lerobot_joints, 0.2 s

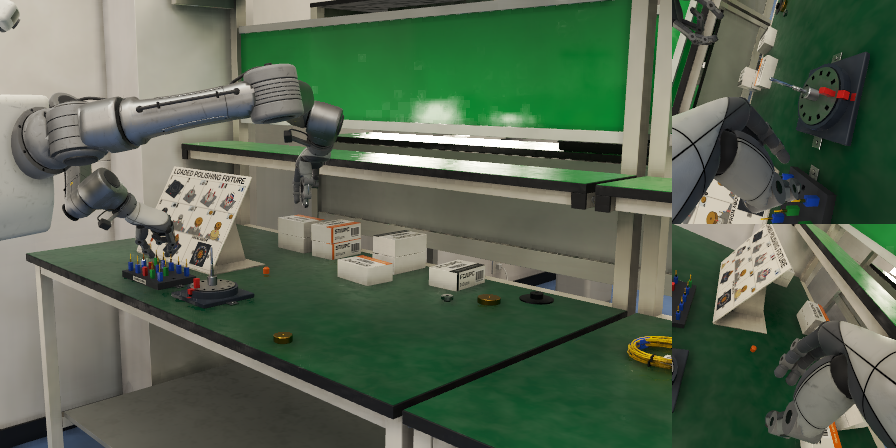R joints 80 85 -81 97 118 -46 -19, 661 -396 242, -5 8 -100, 75 66 2, 40, tips 14 23 134, 26 79 135, 7 79 135, -11 43 71. L joints 93 22 -114 129 19 -81 88, 482 -80 107, 42 25 -87, -61 79 -7, 11, tips 15 -31 134, 17 -70 135, 7 -47 80, -11 -43 71. Torso joints 676. Base. Camera -944 -1372 515, 86 47 -18, 48 -88 0
{"right_j1.pos": 79.5, "right_j2.pos": 84.5, "right_j3.pos": -80.9, "right_j4.pos": 97.5, "right_j5.pos": 117.7, "right_j6.pos": -45.8, "right_j7.pos": -19.0, "right_grip.pos": 38, "right_thumb_x.pos": 14.0, "right_thumb_y.pos": 22.7, "right_thumb_z.pos": 133.8, "right_index_x.pos": 25.9, "right_index_y.pos": 78.8, "right_index_z.pos": 135.4, "right_middle_x.pos": 6.8, "right_middle_y.pos": 78.6, "right_middle_z.pos": 134.9, "right_ring_x.pos": -10.7, "right_ring_y.pos": 43.4, "right_ring_z.pos": 71.2, "left_j1.pos": 92.6, "left_j2.pos": 22.1, "left_j3.pos": -114.0, "left_j4.pos": 129.0, "left_j5.pos": 18.6, "left_j6.pos": -81.4, "left_j7.pos": 87.7, "left_grip.pos": 10, "left_thumb_x.pos": 15.4, "left_thumb_y.pos": -31.4, "left_thumb_z.pos": 133.7, "left_index_x.pos": 16.7, "left_index_y.pos": -69.7, "left_index_z.pos": 135.3, "left_middle_x.pos": 6.5, "left_middle_y.pos": -46.7, "left_middle_z.pos": 79.7, "left_ring_x.pos": -10.7, "left_ring_y.pos": -43.4, "left_ring_z.pos": 71.0, "t1.pos": 676.1, "forward.pos": 0.0, "left.pos": 0.0, "turn_left.pos": 0.0}

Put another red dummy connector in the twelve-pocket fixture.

{"right_j1.pos": 79.7, "right_j2.pos": 84.6, "right_j3.pos": -80.8, "right_j4.pos": 97.5, "right_j5.pos": 117.7, "right_j6.pos": -46.0, "right_j7.pos": -19.0, "right_grip.pos": 39, "right_thumb_x.pos": 14.2, "right_thumb_y.pos": 22.1, "right_thumb_z.pos": 133.3, "right_index_x.pos": 26.0, "right_index_y.pos": 78.5, "right_index_z.pos": 135.0, "right_middle_x.pos": 6.8, "right_middle_y.pos": 78.3, "right_middle_z.pos": 134.9, "right_ring_x.pos": -10.7, "right_ring_y.pos": 43.4, "right_ring_z.pos": 71.0, "left_j1.pos": 92.9, "left_j2.pos": 30.2, "left_j3.pos": -118.6, "left_j4.pos": 131.1, "left_j5.pos": 9.0, "left_j6.pos": -70.0, "left_j7.pos": 82.4, "left_grip.pos": 10, "left_thumb_x.pos": 15.3, "left_thumb_y.pos": -30.7, "left_thumb_z.pos": 133.6, "left_index_x.pos": 16.7, "left_index_y.pos": -69.0, "left_index_z.pos": 135.6, "left_middle_x.pos": 6.5, "left_middle_y.pos": -47.1, "left_middle_z.pos": 79.1, "left_ring_x.pos": -10.7, "left_ring_y.pos": -43.3, "left_ring_z.pos": 70.4, "t1.pos": 674.5, "forward.pos": 0.0, "left.pos": 0.0, "turn_left.pos": 0.0}
